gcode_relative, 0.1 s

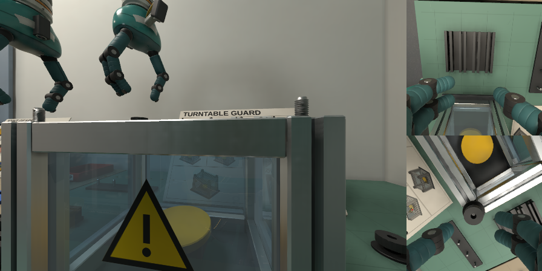R 481 14 265, 0 -1 -100, -59 81 -1, 46, tips 0 -32 145, 12 31 146, -12 31 146. L 496 193 237, -1 0 -100, 89 -46 -1, 43, tips 0 31 145, 12 -30 146, -12 -30 146. Base. Head -17 0. Camera 187 -27 175, 96 -30 0, -30 -96 0

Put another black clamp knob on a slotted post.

T1 G91 G1 X0.0 Y0.0 Z0.0 A0.0 B0.0 C0.0 S46.1
T2 G91 G1 X-0.4 Y-0.6 Z-0.2 A0.0 B0.0 C0.4 S43.6
M100 (base) -0.5 2.6 -0.4
